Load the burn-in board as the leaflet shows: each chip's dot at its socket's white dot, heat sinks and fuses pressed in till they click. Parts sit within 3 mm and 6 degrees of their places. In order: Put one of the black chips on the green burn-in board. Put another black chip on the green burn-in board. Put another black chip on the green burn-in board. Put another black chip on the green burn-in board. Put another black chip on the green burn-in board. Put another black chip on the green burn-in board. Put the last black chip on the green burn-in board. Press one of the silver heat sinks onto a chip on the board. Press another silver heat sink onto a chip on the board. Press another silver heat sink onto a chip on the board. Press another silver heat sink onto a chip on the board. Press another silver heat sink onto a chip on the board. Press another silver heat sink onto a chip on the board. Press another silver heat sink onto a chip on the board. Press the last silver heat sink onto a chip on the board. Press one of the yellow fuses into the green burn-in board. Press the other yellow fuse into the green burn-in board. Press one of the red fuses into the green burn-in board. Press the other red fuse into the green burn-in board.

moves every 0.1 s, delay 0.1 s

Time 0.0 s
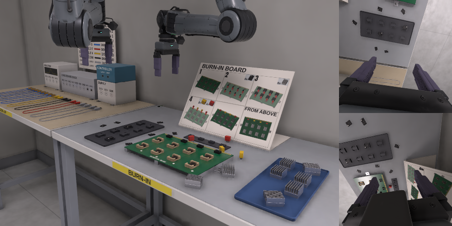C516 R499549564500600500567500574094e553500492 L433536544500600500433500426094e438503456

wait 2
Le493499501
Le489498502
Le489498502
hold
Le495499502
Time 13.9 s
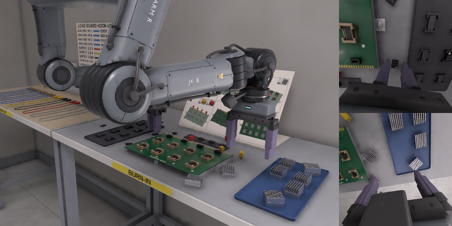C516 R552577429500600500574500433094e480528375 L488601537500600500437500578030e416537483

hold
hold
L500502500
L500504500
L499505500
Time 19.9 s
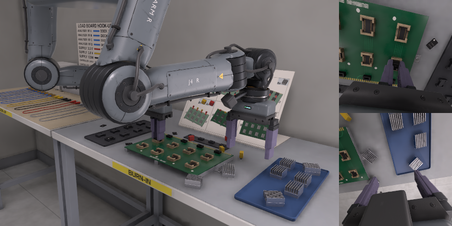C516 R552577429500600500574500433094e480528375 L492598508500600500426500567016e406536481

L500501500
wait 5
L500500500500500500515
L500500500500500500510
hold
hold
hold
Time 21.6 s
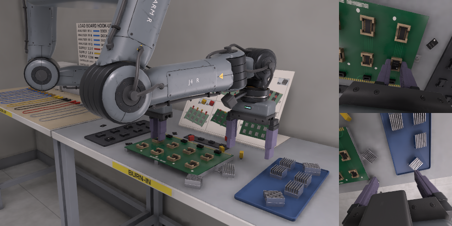C516 R552577429500600500574500433094e480528375 L492598508500600500426500567026e406536481

L494486500500503500504
L485487501500509500500
L476489502500514500500
L471494502500516500500
L470498502500517500500
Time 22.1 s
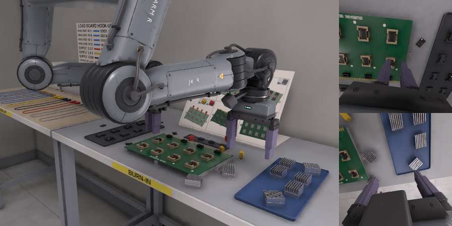C516 R553577429500600500574500433094e480528376 L486591509500600500435500576030e400535478

L470500502500517500500
L470502501500517500500
L472508501500517501500
L476513501500516501500
L485516502500511500500
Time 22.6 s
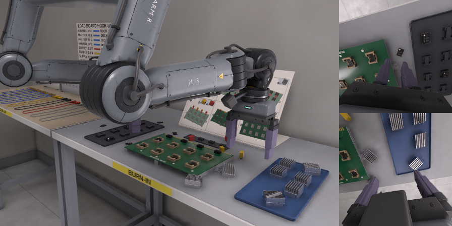C516 R552577429500600500574500433094e480528376 L470592510500600500463500593030e389531469

L494517501500506500500
L499513500
L500508501501501500500
hold
L500501500
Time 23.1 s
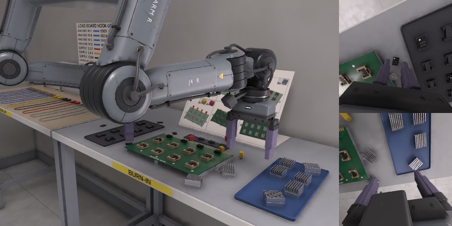C516 R553577429500600500574500433094e480528375 L466599510500600500474500597030e387530468

hold
hold
L500502500
L500504499
L500505499499500500500
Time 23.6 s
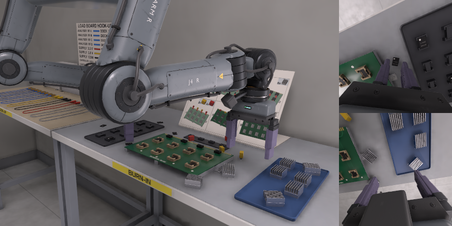C516 R552577429500600500574500433094e480528375 L466600510500600501474499597030e387530469

L500506500
L500506500
L500505500
L500505500
L500504500
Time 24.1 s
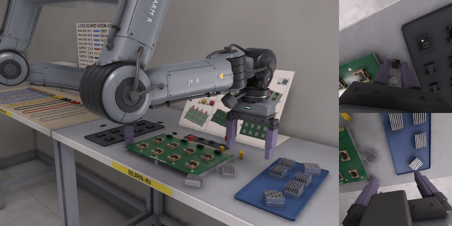C516 R552577429500600500574500433094e480528375 L466603510500600500474500597030e387530469

L500502500
L500501500
L500501500
hold
hold
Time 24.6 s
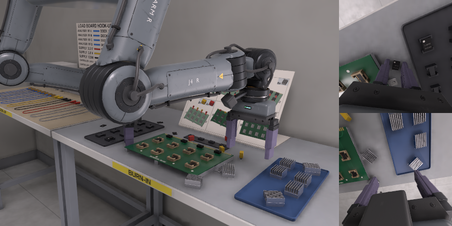C516 R552577429500600500574500433094e480528375 L466604510500600500474500597030e387530469

L500500500500500500496
hold
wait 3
L500500500500500500496
hold
L500500500500500500496
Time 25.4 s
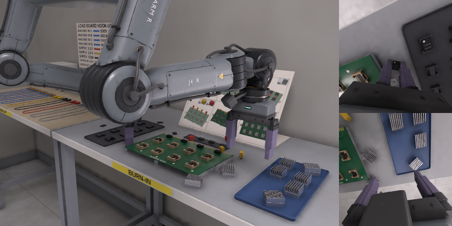C516 R552577429500600500574500433094e480528375 L466604510500600500474500597022e387530469

hold
L500500500500500500496
hold
L500500500500500500496
hold
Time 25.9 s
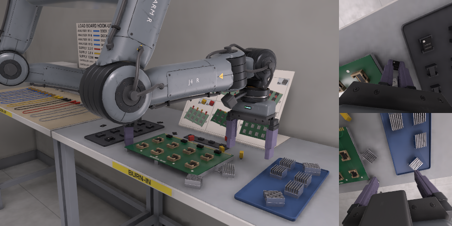C516 R552577429500600500574500433094e480528375 L466604510500600500474500597016e387530469

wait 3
L500497500
L500494500
L500489500
L500485500500498500500
L501479499500492500500
L503475496500487500500
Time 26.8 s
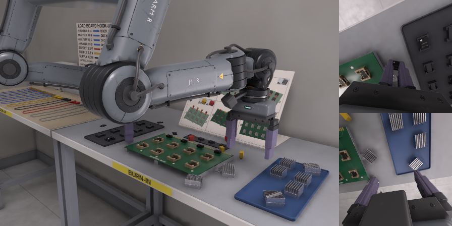C516 R552577429500600500574500433094e480528375 L466600510500600500473500596016e387530468

L509478490500484500500
L514485485500482500500
L518492481500482500500
L519497479500483500500
L519501479499483500500
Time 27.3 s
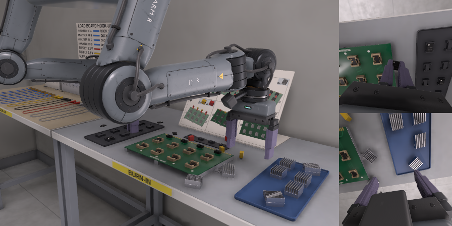C516 R552577429500600500574500433094e480528375 L471590504500600500445500584016e386530473

L518504480499483500500
L514508484500488500500
L508511490500494500500
L504510495
L502507498
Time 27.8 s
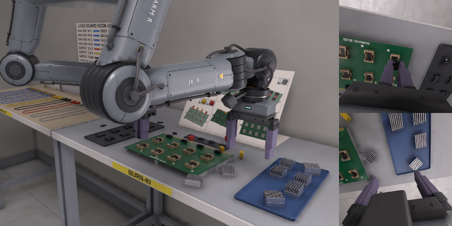C516 R553577429500600500574500433094e480528375 L479593495500600500426500568016e390532480

hold
hold
L499500500
hold
hold
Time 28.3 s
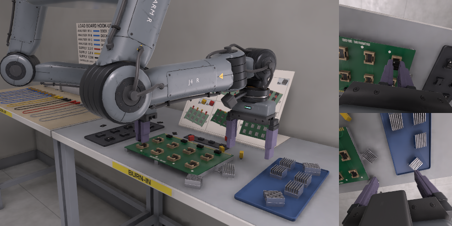C516 R553577429500600500574500433094e480528375 L479595494500600500426500568016e390533480

L500502500
L500503500500499500500
L500504500
L500505501
L500505500
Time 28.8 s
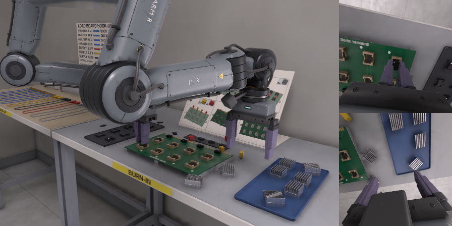C516 R552577429500600500574500433094e480528375 L479596494500600500426500567016e390533480

L500504500
L500503500
hold
hold
hold
L500500500501500500515
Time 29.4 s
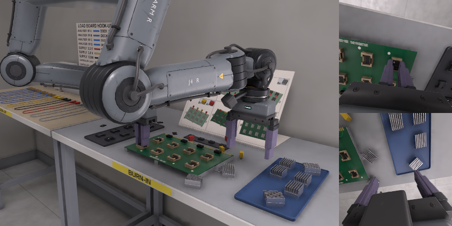C516 R552577429500600500574500433094e480528375 L479598494500600500426500567016e391533479

L500500500501500500512
hold
hold
hold
hold
